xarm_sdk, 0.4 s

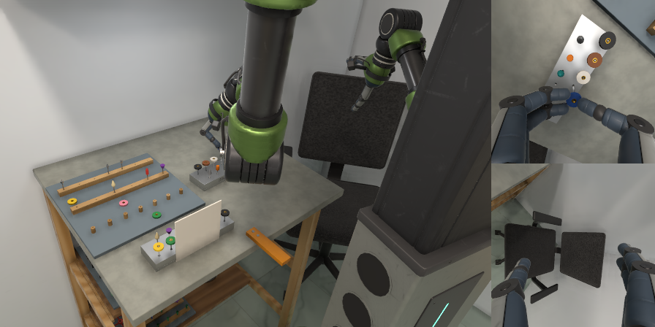R 430 -311 260, 73 -20 -65, 61 -23 76, 126, tips 0 -75 146, 12 74 147, -12 74 147. L 488 88 75, -1 0 -100, 71 70 -1, 10, tips 0 14 128, 12 -12 131, -12 -12 131. Base. Camera -324 471 629, 72 -42 -55, -45 -89 9
right.set_servo_cartesian([430.0, -311.0, 260.2, 130.7, -2.9, 72.6])
right.set_gripper_position(850)
right.move_thumb(0.0, -74.9, 145.6)
right.move_index(11.5, 73.7, 146.7)
right.move_middle(-11.5, 73.7, 146.7)
left.set_servo_cartesian([487.6, 87.6, 75.5, -179.6, -0.1, 134.7])
left.set_gripper_position(65)
left.move_thumb(0.0, 14.4, 127.6)
left.move_index(11.5, -12.2, 130.9)
left.move_middle(-11.5, -12.5, 130.7)
base.move(0.0, 0.0, 0.0)

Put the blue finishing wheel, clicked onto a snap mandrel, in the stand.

right.set_servo_cartesian([429.9, -311.1, 260.2, 130.6, -2.8, 72.6])
right.move_thumb(0.0, -74.8, 145.6)
right.move_index(11.5, 73.6, 146.8)
right.move_middle(-11.5, 73.6, 146.8)
left.set_servo_cartesian([488.3, 86.9, 62.4, -179.7, 0.0, 134.7])
left.set_gripper_position(0)
left.move_thumb(0.0, 1.3, 119.5)
left.move_index(11.5, -0.4, 123.9)
left.move_middle(-11.5, -0.5, 123.7)
base.move(0.1, 0.0, 0.0)
